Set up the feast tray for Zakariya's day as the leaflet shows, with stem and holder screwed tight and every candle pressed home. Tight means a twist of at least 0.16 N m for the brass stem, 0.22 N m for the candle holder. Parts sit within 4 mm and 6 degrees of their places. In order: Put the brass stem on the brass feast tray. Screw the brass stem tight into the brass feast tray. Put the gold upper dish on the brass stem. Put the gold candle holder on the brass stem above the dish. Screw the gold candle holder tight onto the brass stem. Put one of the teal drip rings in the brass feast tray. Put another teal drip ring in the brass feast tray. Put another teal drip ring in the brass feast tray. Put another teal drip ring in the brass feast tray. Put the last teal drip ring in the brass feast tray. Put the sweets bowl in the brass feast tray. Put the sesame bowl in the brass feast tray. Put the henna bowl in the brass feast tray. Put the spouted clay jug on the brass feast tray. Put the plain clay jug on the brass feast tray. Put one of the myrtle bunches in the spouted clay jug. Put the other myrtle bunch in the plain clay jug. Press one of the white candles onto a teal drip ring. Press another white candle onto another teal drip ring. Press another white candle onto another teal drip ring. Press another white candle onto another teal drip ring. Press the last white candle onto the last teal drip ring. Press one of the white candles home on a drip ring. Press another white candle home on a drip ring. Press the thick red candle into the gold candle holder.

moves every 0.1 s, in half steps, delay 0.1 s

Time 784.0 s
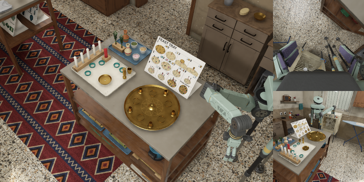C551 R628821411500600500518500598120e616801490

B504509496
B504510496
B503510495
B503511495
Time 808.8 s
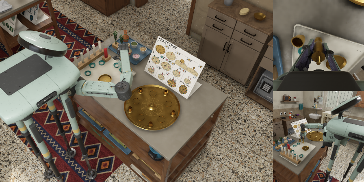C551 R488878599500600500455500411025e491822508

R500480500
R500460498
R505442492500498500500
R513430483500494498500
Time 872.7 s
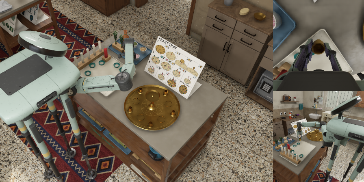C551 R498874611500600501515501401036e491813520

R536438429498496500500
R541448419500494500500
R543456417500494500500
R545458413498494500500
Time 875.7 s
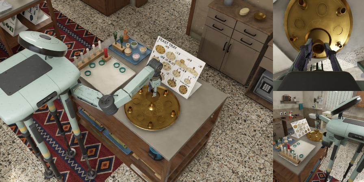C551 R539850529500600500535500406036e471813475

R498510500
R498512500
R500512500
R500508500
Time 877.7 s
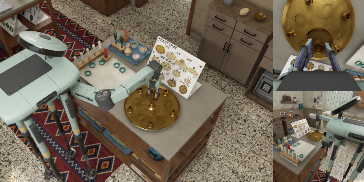C551 R538853530501600500412500548036e466802475

R500504498500608502500e502502500
R500504498500612502500e502506498
R500504498500610500500
R500504498500608500500e500498500
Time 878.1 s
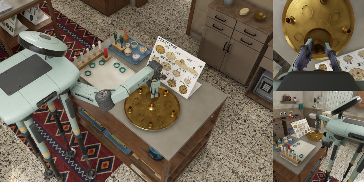C551 R538853530500600500473500596036e467802476

R500504498500612500500e502506498
R500504498500610502500
R500504498500610502500e502504500
R500504498500610502500
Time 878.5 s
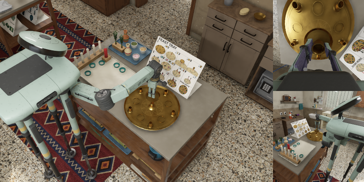C551 R539853530500600500551500586036e466801476

R500504498500608500500e500498500
R500504498498608500500e502508498
R500504498500610502500
R500504498500610502500e498494502
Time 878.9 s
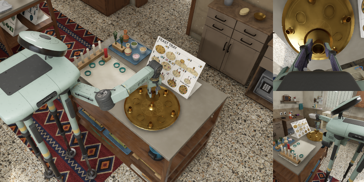C551 R539853530500600500597500523036e467802476

R498504498500608500500e500506496
R498504498500602500500
R498504498500564502500
R498504498500524502500
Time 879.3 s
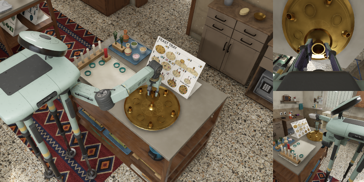C551 R539853530501600500587500451036e466801476

hold
hold
R500500500500500500500
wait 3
R500500500500500500514
R500500500500500500510
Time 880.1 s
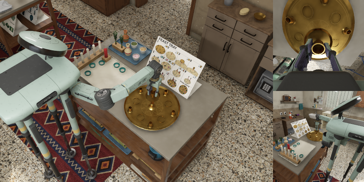C551 R539853530500600500585500447036e466801476

hold
hold
R500500500500498500500
R500502498500466500500
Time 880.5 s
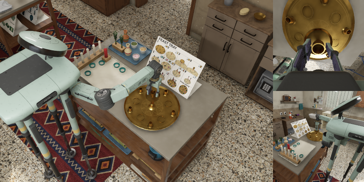C551 R539853530500600500585500447046e466801476

R498504498498426500500
R498504498498404500500
R500502500500396500500
R500500500500398500500
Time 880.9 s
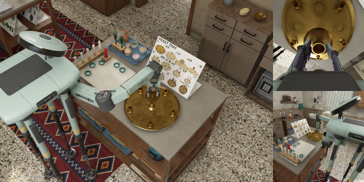C551 R538854529500600500600500499046e467803475

R500500502500396500500
R500500500498394500500
R500500500500396500500
R500500500500398500500
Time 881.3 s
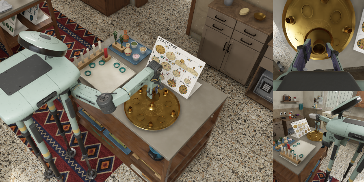C551 R538854529500600500572500569046e468808474

R500500500500396500500
R500500502500396500500
R500500500500396500500e502504500
R500502500500396500500e498496500
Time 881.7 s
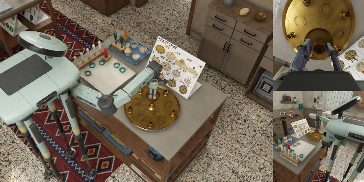C551 R538854529500600500504500600046e470812474

R500500500500396500500
R500500500500396500500
R500500500500398500500e498496500
R500500500500396498500e496488500
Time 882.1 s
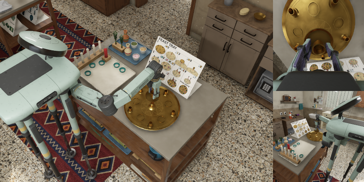C551 R538854529500600500433500574046e470813474

R500498500500398498500
R500500500500396500500
R500502500500398500500e502498502
R500500500500396500500e498488502
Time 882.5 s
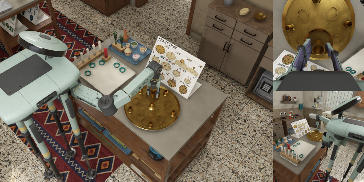C551 R538854529500600501400500507046e470813474

R500498500500396500500
R500500500500396500500
R500502500500396500500e498496500
R500500500500396500500e496486502
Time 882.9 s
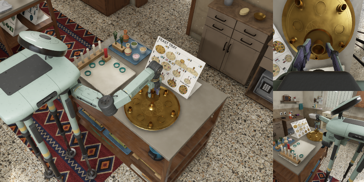C551 R538854529500600501423500436046e470813474

R500498500500396498500
R500502500500396500500
R500502500498396500500
R500500500500398500500
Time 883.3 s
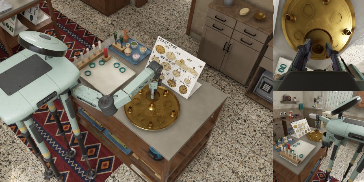C551 R538854529499600500489500401046e470813474

R500500500500398500500
R500500500500432500500
hold
R500500500500496500500
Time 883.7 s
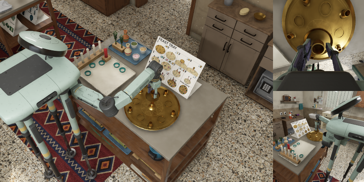C551 R538854529499600500547500412046e471816474

hold
R500500500500500500480
hold
hold
hold
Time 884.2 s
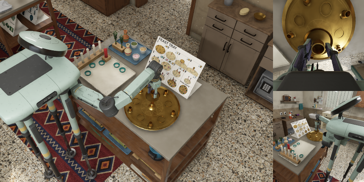C551 R538854529499600500548500412040e471816474

hold
hold
R500500498500502500500
R500500500500536500500e488466499
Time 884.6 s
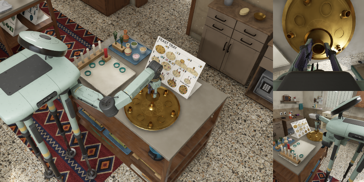C551 R538854530499600500548500412036e471816474

R500500500500582500500
R500500498498606500500
R502500498498610500500e492472503
R500500498500612500500
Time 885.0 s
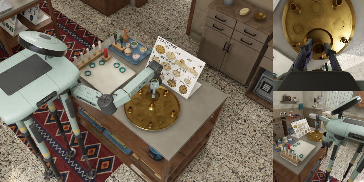C551 R538854530500600500501500400036e469810474

R500500498500610500500e494488500
R500500498500612500500
R500500498500612500500
R500500498500612500500
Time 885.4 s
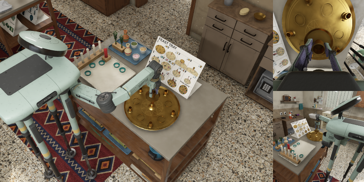C551 R538854530500600500428500431035e468806475

R500500498500608500500
R500500498500586500500
R500500498500558500500
R500500498500542500500e500500500
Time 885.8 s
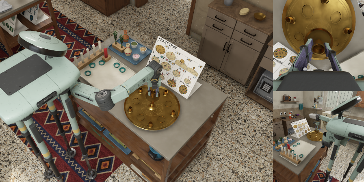C551 R539854530500600501400500499035e466802475

R500500498500538502500
R500500498500538502500
R498500498500538500500
R498500498500560500500e504514496
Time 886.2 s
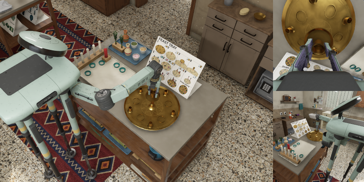C551 R539854530500600501404500529035e466801476

R500500498500590502500
R500500498500608502500e502502500
R498500498500614500500e502504498
R498500498500612500500
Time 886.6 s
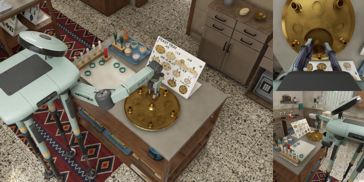C551 R539854530500600500437500577035e467802476

R498500498500610502500e502504500
R498500498500612502500e502504500
R498500498500612502500
R498500498500588500500e498496500
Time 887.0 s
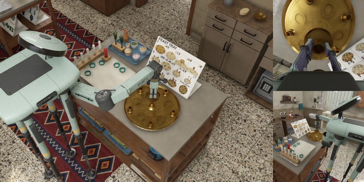C551 R539854530500600500514500599035e467802475

R498500498500558500500e504514496
R500500498500540500500
R500500498500536500500
R500500498500536500500
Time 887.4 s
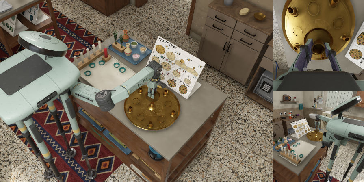C551 R539854530500600500560500580035e467802475

R498500498500538500500
R498500498500562500500e500502498
R500500498500590500500e504512496
R500500498500606500500
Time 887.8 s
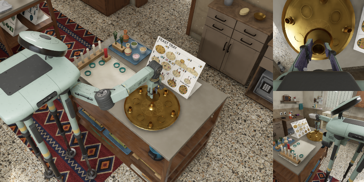C551 R539854530500600500584500555035e466801476

R500500498500612500500e500502500
R500500498500610500500e500506498
R500500498500608500500
R500500498500574500500
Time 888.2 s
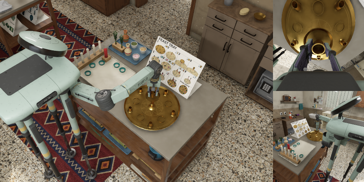C551 R539854530500600500598500478035e467802476

R500500498500532500500
R500500498500506500500
hold
R500500498500500500515
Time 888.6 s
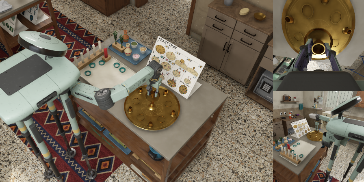C551 R538854530500600500585500447035e466800476

R500500498500500500510
hold
hold
R500500502500496500500
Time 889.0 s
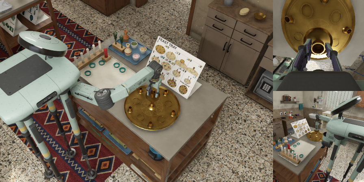C551 R538854529500600500585500447045e466800476

R500500502500464500500
R500500500500424500500
R500500500500404500500
R500500500500398500500
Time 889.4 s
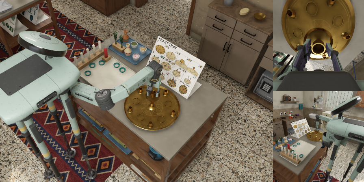C551 R538854529500600500596500472045e467802476

R500500500500398500500
R500502500500396500500
R500502500500396500500
R500500500500396500500
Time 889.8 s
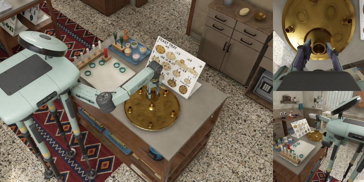C551 R539854529500600500589500546045e468807474

R500500502500396500500
R500500500500398500500
R500500500500396500500e508524499
R500500500500396500500e502504500
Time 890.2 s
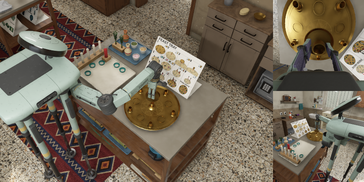C551 R538854529500600500532500595045e469811474

R500502502500396500500e496492500
R500500500500398498500
R500500500500398500500
R500500500500396500500e502506500
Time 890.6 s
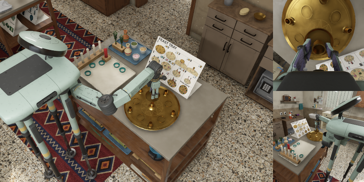C551 R538854529500600500457500590045e470812474

R500500500500396500500e496490500
R500498498500398500500
R500498500500396500500
R500502502500398500500e502506500
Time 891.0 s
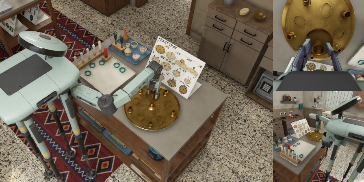C551 R538854529500600500406500534045e470812474

R500502500500398498500e496488500
R500500498500396498500
R500498500500394500500
R500500502500394500500e504502502
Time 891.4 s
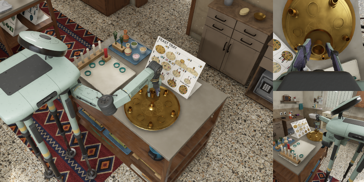C551 R538854529501600500408501460045e470812474

R500500500500396500500e496484502
R500500498498398500500
R500500500500396500500
R500502502500396500500
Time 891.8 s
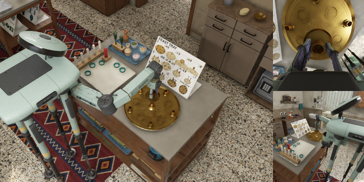C551 R538854529500600500462500408045e470812474

R500500500500398500500
R500500500500398500500
R500500500500432500500
R500500500500472500500
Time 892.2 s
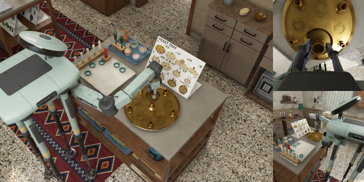C551 R538854529500600500537500407045e471816474

hold
hold
R500500500500500500480
hold
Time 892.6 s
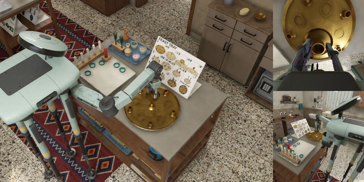C551 R538854529499600500548501412045e471816474

hold
hold
hold
hold
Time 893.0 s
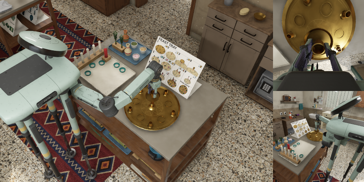C551 R538854530500600500548501412036e471816474

R500500498500504500500
R500500498498534500500
R500500500498574500500
R500500500500598500500
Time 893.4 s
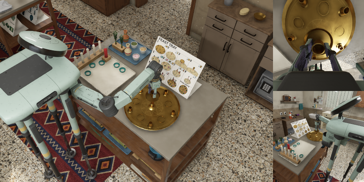C551 R538854530500600500532500405035e471816474

R502500498500604500500
R502500498498604500500
R502500498498604500500
R502500498500602500500
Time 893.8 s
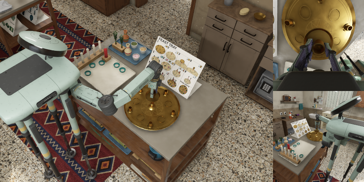C551 R538854530500600500458500409035e470812474

R500500498498606500500
R500500498498604500500
R500500496500604500500e492472503
R500500496500602500500
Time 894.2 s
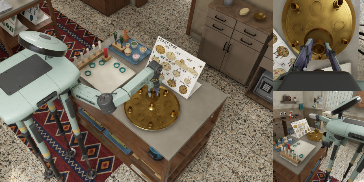C551 R538854530500600500407500464035e469809474

R500500496500604500500
R500500496500604502500
R500500496500604502500
R500500496498604502500e500498502
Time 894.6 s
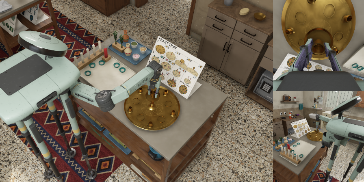C551 R539854530500600501408500539035e467803475

R500500496498604502500
R498500496500604502500e500500500
R498500496500602500500e502508496
R498500496500582502500
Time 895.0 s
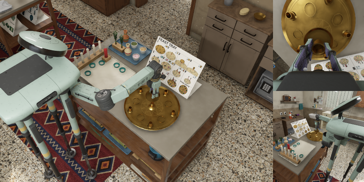C551 R539854530500600500461500592035e467802476

R498500496500554502500
R498500498500538500500
R498500498500534500500
R498500498500534500500
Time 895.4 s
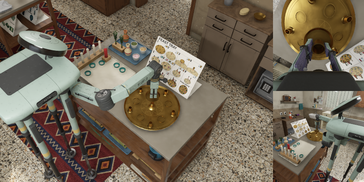C551 R539854530501600500500500600035e467802476

R498500498500536502500e502508498
R498500498500558502500e504520494
R498500498500586500500
R498500498500600500500e496494500
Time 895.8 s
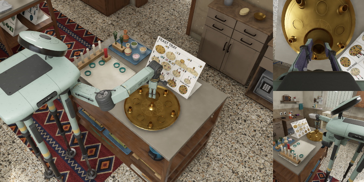C551 R539854530500600500538500593035e467803475

R498500498500602500500e500504498
R498500498502602500500
R498500498502602500500e500504498
R498500500500606500500e502506498
